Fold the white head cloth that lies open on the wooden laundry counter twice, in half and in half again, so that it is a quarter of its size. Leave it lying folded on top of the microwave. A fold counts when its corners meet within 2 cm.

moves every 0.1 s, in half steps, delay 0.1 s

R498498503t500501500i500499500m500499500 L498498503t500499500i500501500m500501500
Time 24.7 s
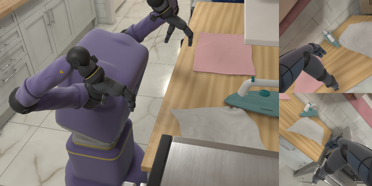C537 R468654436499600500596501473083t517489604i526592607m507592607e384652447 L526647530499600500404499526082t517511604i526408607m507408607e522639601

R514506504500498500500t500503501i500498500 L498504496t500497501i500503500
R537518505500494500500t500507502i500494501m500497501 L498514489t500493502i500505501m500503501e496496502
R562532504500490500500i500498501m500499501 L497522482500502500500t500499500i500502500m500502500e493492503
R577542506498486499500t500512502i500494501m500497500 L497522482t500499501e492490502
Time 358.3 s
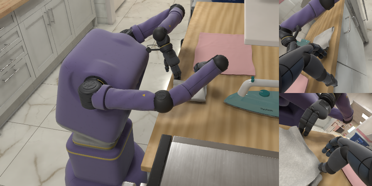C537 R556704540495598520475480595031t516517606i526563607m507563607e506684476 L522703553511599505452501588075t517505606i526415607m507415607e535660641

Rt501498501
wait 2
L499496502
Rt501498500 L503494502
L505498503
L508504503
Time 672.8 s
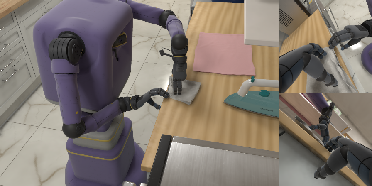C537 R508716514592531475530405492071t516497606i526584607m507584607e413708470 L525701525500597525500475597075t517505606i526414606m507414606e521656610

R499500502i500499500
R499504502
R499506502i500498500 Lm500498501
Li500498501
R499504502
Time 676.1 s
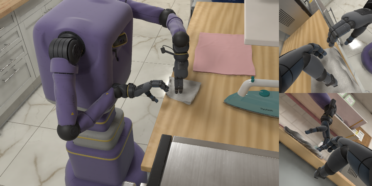C537 R506705514578561487560421490070t516497606i526583607m507583607e412704462 L527697523500596526500474596076t517505606i526414607m507414607e520654606

R515496498505496537500 L508514491
R514496500506496532500 L504516498
R512498500503496525500 L500512500
R506498502502498515500 L499510502
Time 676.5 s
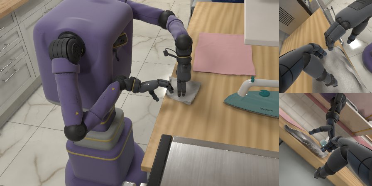C537 R510705513561579492578438490070t516497606i526583607m507583607e420703460 L529700521500596526500474596075t517505606i526414607m507414607e520655604

L498508503
hold
L498506503
hold
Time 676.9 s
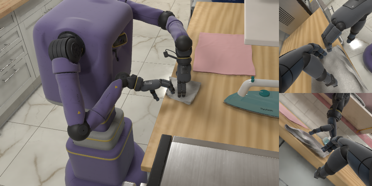C537 R510705513558581493581442490070t516497606i526583607m507583607e421703461 L529701521500597525500475597074t517505606i526415607m507415607e520656605

Li500500499m500500499
Li500499499m500499499
hold
R499502502
R499508502
R496510502 Li500499501
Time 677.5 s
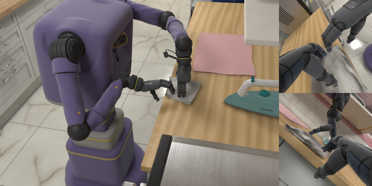C537 R510706513558581493581442490070t516497606i526583607m507583607e421703461 L529701521500597525500475597074t517505606i526415606m507415606e520656605

R496510502 Lm500499501
R499508502
R499506502 Li500498501m500498501
R499506502
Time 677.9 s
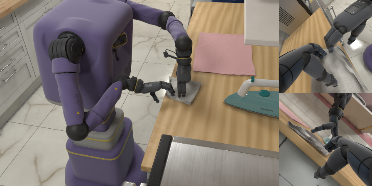C537 R510708514558581493581442490070t516497606i526583607m507583607e420703461 L529701521500597525500475597074t517505606i526415607m507415607e520656605

R499506502 Li500498500m500498500
R497508501
R497508501
hold
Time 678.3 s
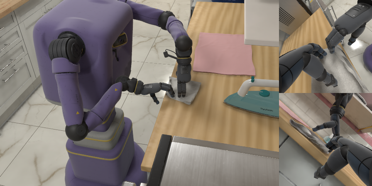C537 R510710514558581493581442490070t516497606i526583607m507583607e419703461 L529700521500597525500475597074t517505606i526415607m507415607e520656605

hold
hold
R500498500486500503500
R498498499474500507500
R494498501480500506500
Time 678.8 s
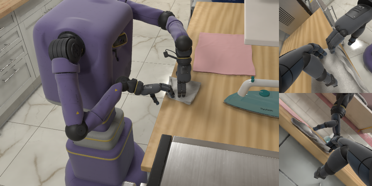C537 R510711513556582487582443494070t516497606i526583607m507583607e421704462 L529701521500597525500475597074t517505606i526415607m507415607e520656605

R493498503e508496498 Li500498499m500498499
R492498502
R492498502
R491500504 Li500498500m500498500
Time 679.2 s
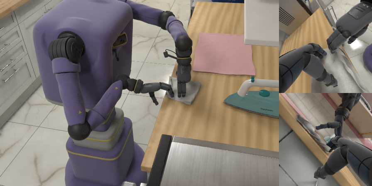C537 R509710513555582482583444497071t516497606i526584607m507584607e421703462 L529701521500597525500475597075t517505606i526415606m507415606e519656605

R491500504
R491498504i500498500
R493498503
hold
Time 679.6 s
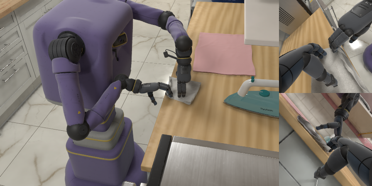C537 R507710514555582482583444497072t516497606i526584607m507584607e420703462 L529701521500597525500475597075t517505606i526415606m507415606e519656605

Ri500497500 Li500498501m500498501
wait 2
R496498502i500497500
R493500503i500496500
R494500501
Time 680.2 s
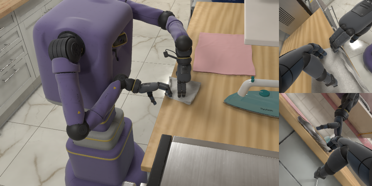C537 R507710514555582482583444497071t516497606i526584606m507584606e420704462 L529700521500597525500475597075t517505606i526415607m507415607e519656605

R497498501
R499492502
R499486502i500496500 Li500497499m500497499
R503478499
